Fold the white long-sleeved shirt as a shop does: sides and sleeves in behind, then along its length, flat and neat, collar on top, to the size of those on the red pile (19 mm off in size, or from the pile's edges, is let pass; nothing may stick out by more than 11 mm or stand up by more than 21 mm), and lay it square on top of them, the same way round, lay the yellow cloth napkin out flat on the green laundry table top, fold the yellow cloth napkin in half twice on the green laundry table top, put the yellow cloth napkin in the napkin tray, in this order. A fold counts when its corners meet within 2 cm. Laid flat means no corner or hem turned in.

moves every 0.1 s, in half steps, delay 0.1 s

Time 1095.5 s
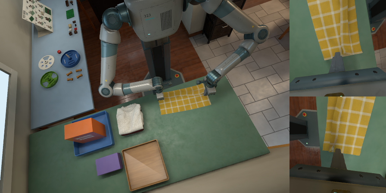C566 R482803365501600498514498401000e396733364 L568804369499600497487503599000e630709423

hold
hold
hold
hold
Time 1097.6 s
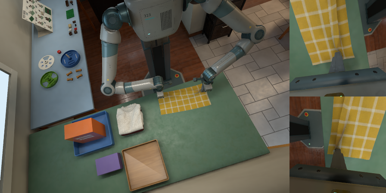C566 R481811373500600500514500401000e396736368 L565811382500600499486501599000e629713429

L498498510
R498500504
hold
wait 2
R498498502 L500498502504500500500
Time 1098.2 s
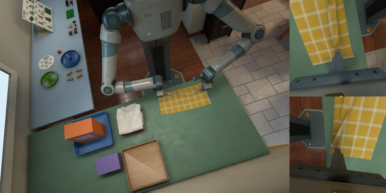C566 R481811375500600500514500401000e396737369 L565811383500600499486501599000e629713430

R498496502 L500498500506500500500
R498496504 L502500500508500500500
L502500502510500500514
R498498506500500498500 L502500504510502500507
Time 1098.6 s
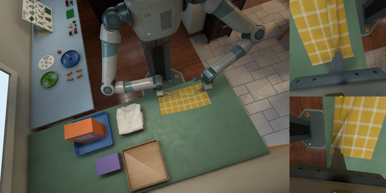C566 R481811375500600500514500401000e396737369 L565811383500600503486497599000e629713429

R498498506 L502498504510500500500
R498498508 L502500504508500500496
R500498508 L500500504506500500507
R500500512 L498502506
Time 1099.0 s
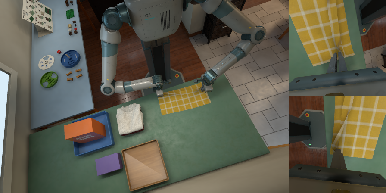C566 R480811376501600500514500401000e396737369 L566811384499600509486491599011e628713427

R499500514 L498502508502500500509
R499498514 L498502510e502498496
R499496514 L498500512500500500510
R499496514 L498498512
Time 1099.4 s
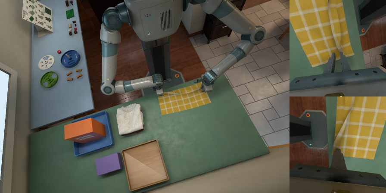C566 R481811378501600500514500401000e396737370 L566811385499599510487490599029e628713426

R499498514 L497500514500500500509
R498500512 L495498516
R498500512 L495498516500500500510
R500500512 L495498516
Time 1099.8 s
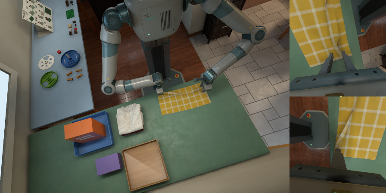C566 R481810380501600500514500401000e396738371 L565811387499600510487490599048e629713427

R501500514 L497498516500500500509
R501498514 L497498516
R499498514 L497498514
hold
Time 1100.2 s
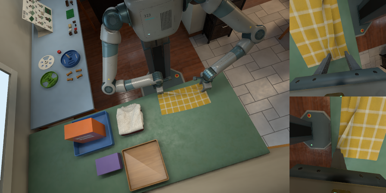C566 R481810382500600500514500401000e396739372 L565811389499600509487491599058e630713429

hold
hold
hold
L498484504502500500497
L498468504500500500484
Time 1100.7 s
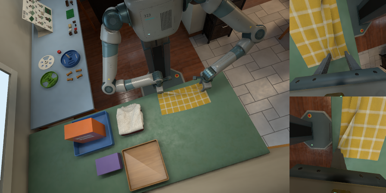C566 R481810383500600500514500401000e396739372 L565811390499600510487490599058e630713429

L492448500498500500500
L482434493494500500483
L455430482488500500500
L427436471486500499490
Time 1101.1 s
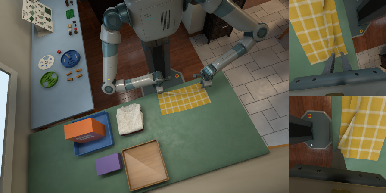C566 R481810383500600500514500401000e396739372 L563802389499600508486492599025e631710429

L407458466486500503500
L401478464490500510494
L397492466493500516500
L395500466495498520492
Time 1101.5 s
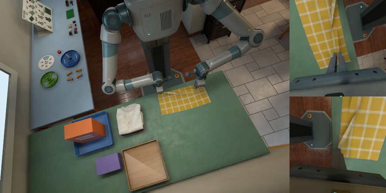C566 R481810383500600500514500401000e396739372 L548795383496600500487499599008e626714422

L395502468495498522500
L399502470497500522500e455528466
L419502477497500518500
L443502484498500512500
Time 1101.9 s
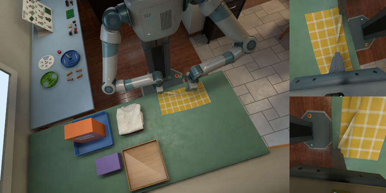C566 R481810383500600500514500401000e396739372 L530796378484599498486500599000e618720416

L470502493
hold
hold
hold
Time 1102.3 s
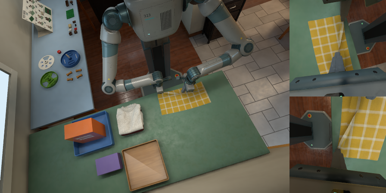C566 R481810383501600500514500401000e396739372 L525796376480598497486500599000e614722414

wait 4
L500500500
hold
hold
L498498502
hold
R500498502
R500492502500500496500 L492500502500500498500
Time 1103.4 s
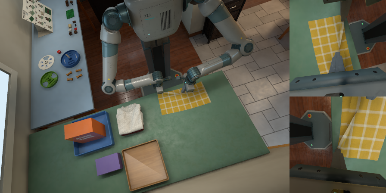C566 R481810383501600500514500401000e396739372 L525796376480598497486500599000e615722414

R500484502502500490500 L482500501500500494500
R496476500503502480500 L466502501500502488500
R494474496503502472500 L452504500501502482500
R493476482505500464500 L446508502501500478500
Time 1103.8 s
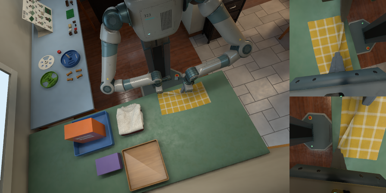C566 R481808382506600501513500401000e393738372 L522797376483598498486500599000e611724411

R495482468505500462500 L442510502503500476500
R496488456506500460500 L438512504507500476500
R498494454505500462500 L432514503513500478500
R498506458503500464500 L424520503519500479500
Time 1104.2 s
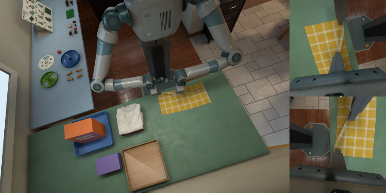C566 R480805378527596504513500401000e378731374 L513799376496600500487500599000e596729401

R499516468503500466500 L422526503523500481500
R499524480501500476500 L436530506519500487500
R498522492 L458528506
R502514500 L482520505
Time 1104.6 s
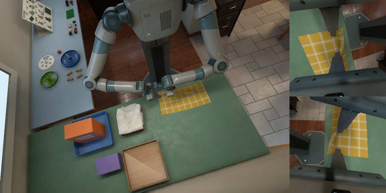C566 R479807371545589506513500401000e368726377 L499803376508599512486489598000e576733393

hold
hold
hold
hold
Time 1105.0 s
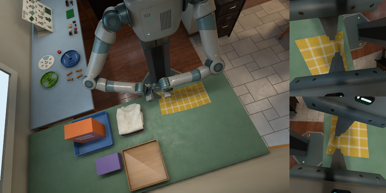C566 R480809371546588506513500401000e367726378 L497806376508599513486488598000e573734393

R500500502
R500502502 L500498502
R502504502
R502504502
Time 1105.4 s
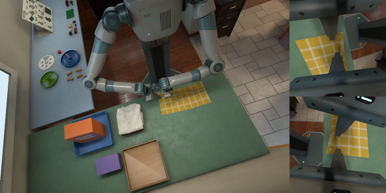C566 R479810371547588506513500401000e367726378 L497806376508599513486488598000e573734392

R502504502
R502504502
R502504504
R502498502
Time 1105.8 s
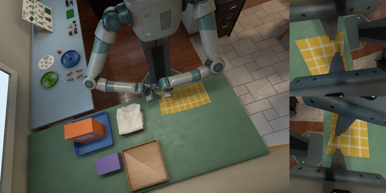C566 R480811371547588506513500401000e368727378 L497806376508599513486488598000e572734393

hold
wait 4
L502504502
L504510502
L508518502
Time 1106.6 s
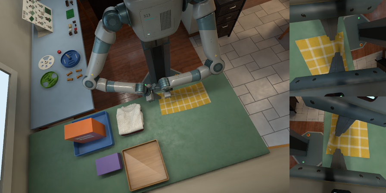C566 R480810371546588506513500401000e368727378 L497806376508599513486488598000e572734393

L514522505
L524518511
L531514517
L535508517
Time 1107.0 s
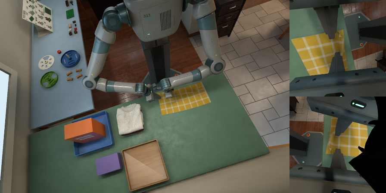C566 R480810371546588506513500401000e368727378 L499810377508599513486488598000e574735394

L537504515
L540502514
L542500514
L540500514
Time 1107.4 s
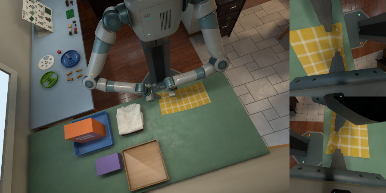C566 R480810371547588506513500401000e368727378 L506811380508599513486488598000e580735397

L540500512
L538500509
L538498507
L540498508
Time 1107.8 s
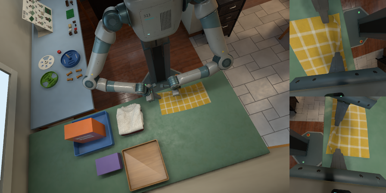C566 R480810371546588506513500401000e368727378 L513811381508599513486488598000e586734400

L542498506
L542498508
L542496508
L542496508
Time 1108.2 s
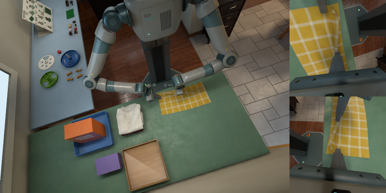C566 R480810371546588506513500401000e368727378 L520811382508599513486488598000e592732402

L540496508
L540498508
L536498507
L528498505
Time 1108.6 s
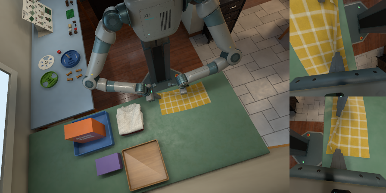C566 R480810371546588506513500401000e368727378 L526810383508599513486488598000e598730405

L520500505
hold
hold
hold
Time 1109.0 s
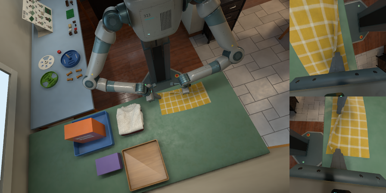C566 R480810371546588506513500401000e368727378 L530811384508599513486488598000e602729407

hold
R500492502498498504514 L502490502
R502482502496494508509 L504480500
R502472502493486514500 L508470498498500500500
R502466504491480518505 L514464497498500502500
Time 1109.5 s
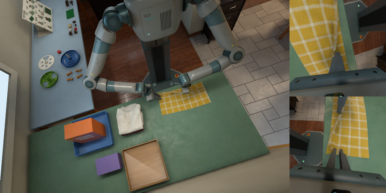C566 R480809371545589506515499401009e368727377 L530809384508599513486488598000e602729407

R500466506489476524500 L530466495496500504500
R500468508487474526505 L550470492494500506500
R500474510487472528500 L568478493492500506500
R500480512489470528505 L578484493492500508500
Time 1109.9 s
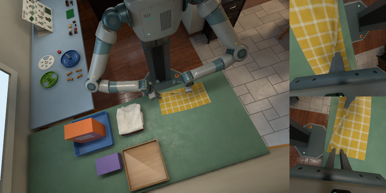C566 R480804372533594505528495404019e374726371 L535804382506599511486490599000e608725408

R499488514489470526500 L586492491492500506500
R497494514491470526504 L591496487492500506500
R497500518491468524500 L595498486492500504500
R497500518493468524504 L594498490494500504500
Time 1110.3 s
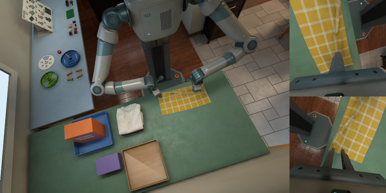C566 R480802374517598503545495411028e384727364 L549802381503600506486495599000e620718417

R495500518493468524500 L584500491494500502500
R493502518495472522500 L566504494494500502500
R493510516497480514500 L540516496e519482519
R496518512 L520526499
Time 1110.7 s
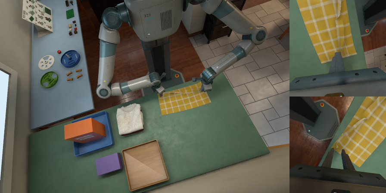C566 R479802377503600501562499421032e394728360 L564802379501600502487498599000e629711425

R496516506 L506522500
hold
R500502502
hold
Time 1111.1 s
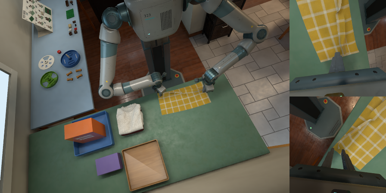C566 R479805378500600501565500424032e396729360 L567806378500600501487499599000e630710426

hold
hold
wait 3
L498498500
hold
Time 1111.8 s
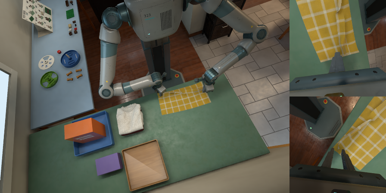C566 R479805378500600501565500424032e396729360 L567806378500600501487499599000e630710426

hold
R498498502500500502500 L500498508502500500514
R500498504502500504500 L501498514504500500518
R504498504506500506500 L505498526508498502500
R506500504510500508500 L507498532512498502514
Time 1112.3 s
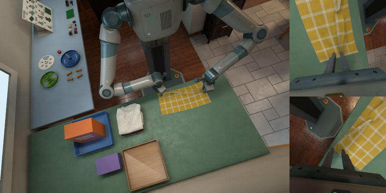C566 R479805378499600501565502424032e397729360 L567806379500600503486497599018e630710426

R504504506512500510500 L509500536514500503500
R502506506514500513500 L507500534514500503509
R500508506512500510500 L503500528514500503500
R498510504510500508500 L497502520512500502500
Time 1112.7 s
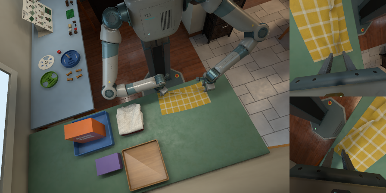C566 R480806379492599508565511425032e401729358 L568806385499599511486489598041e631709428

R496516504 L498510512
R496520504 L498516506504500500503
R494520504 L498518504
R496516504 L496512504
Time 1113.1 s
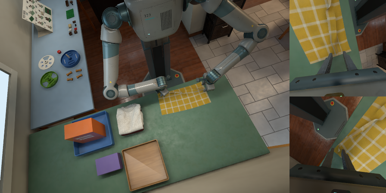C566 R480809379489599512564516425032e404730358 L568808387498599515486485598044e631710427

L498506504
L498502502
hold
hold
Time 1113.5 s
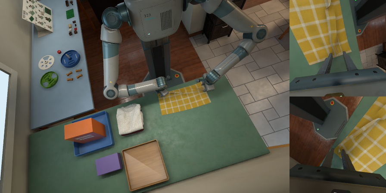C566 R480810380490599512564516425032e403731359 L568810387498599515486485598044e630711427

hold
R500502502 L498500504
R500504502 L498504508
R498504504 L496504512
R496502504 L497504514
R494500508 L497500514
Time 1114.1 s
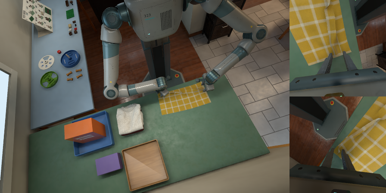C566 R480811380490599512564516425032e404731359 L568811388498599515486485598044e630711428

R492500510 L497498516
R492498508 L497496516
R494496506 L497492514
R496492506 L498488512
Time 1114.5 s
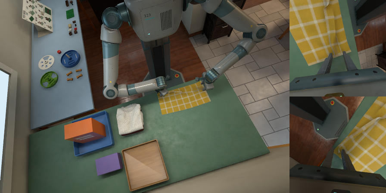C566 R479811381490599512564516425032e403731360 L568811390498599515486485598044e630711429

R496490506 L498484512
R496488506 L496484512
R494488508 L496484512
R494490508 L498486512
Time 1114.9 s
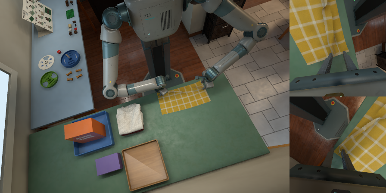C566 R478810382490599512564516425032e402731360 L568809392498599515486485598044e631710430

R494492506 L498488512
R496494504
hold
hold
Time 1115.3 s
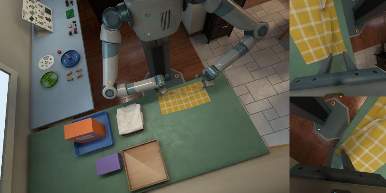C566 R477808382490599512564516425032e401731360 L567807394498599515486485598044e632709431

L500498502
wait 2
R498498502500500500503 L498496500500500500503
R498498500500500500494 L498494496500500500495
R498500498 L498494492
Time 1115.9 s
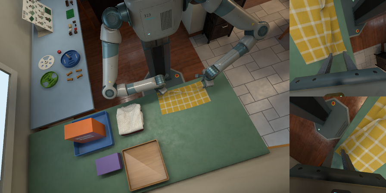C566 R477808382490599512564516425034e401731360 L568807394498599515486485598045e632709431

R500502498500500500487 L500494488498502498495
R500502498 L501496486
R502502498500500500494 L501496484500500498496
R502502496 L501500482500500500500
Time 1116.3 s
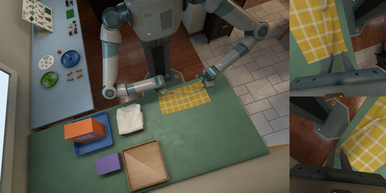C566 R477808382489599512564516425020e402730359 L568806392498599515487485598035e632709430

R504502494500500500495 L501504482
R504502494 L501510486
R504502494500500500492 L500512490500500500497
R504500496 L498514496
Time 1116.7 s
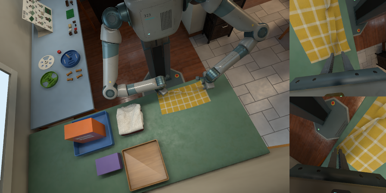C566 R478809381489599512564516425008e402730359 L568807389498599515487485598031e631710428

R504500496 L496514500
R504500498 L496512502
R502500498 L498508502
hold
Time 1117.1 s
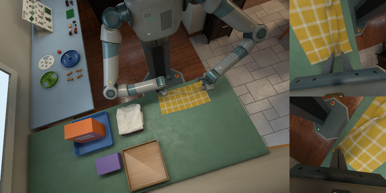C566 R479809380489599512564516425001e403730359 L568810388498599515487485598028e630711428

hold
hold
L498498500500500500496
hold
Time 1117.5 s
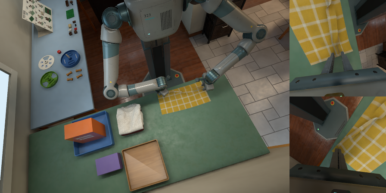C566 R480809380489599512564516425001e404730359 L568810388498599515487485598026e630711428

L498498500500500500496
hold
L500500502500500500496
hold
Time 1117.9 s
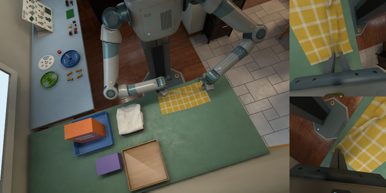C566 R479809380489599512564516425001e404730359 L568810388498599515487485598016e630711428

L500500504500500500496
hold
hold
L498498500
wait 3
